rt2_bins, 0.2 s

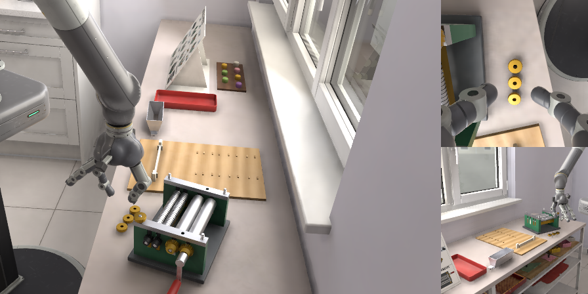R 415 111 132, 1 0 -100, -99 -13 -1, 40, tips 0 -33 176, 30 124 157, 0 30 178, -30 125 157. Base. Camera 961 -597 858, -32 78 -54, 89 44 10

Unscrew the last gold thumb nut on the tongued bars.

0 136 126 145 128 129 74 189 128 128 128 128 128 128 128 128 128 128 128 128 128 128 128
